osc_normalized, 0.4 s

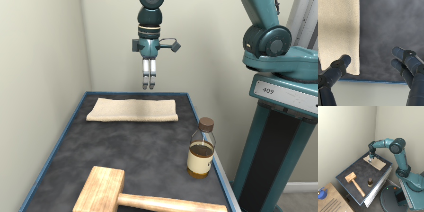R 420 -321 1072, 2 -3 -100, 62 78 -1, 55, tips 0 -35 122, 10 34 123, -10 34 123. Camera 838 87 1316, -66 -56 -50, -66 75 4

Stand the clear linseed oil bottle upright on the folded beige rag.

[0.098, 0.582, 0.102, 0.020, 0.021, 0.022, -0.05, 0.000, 0.000, 0.000, 0.000, 0.000, 0.000, 0.000, 0.000, 0.000]
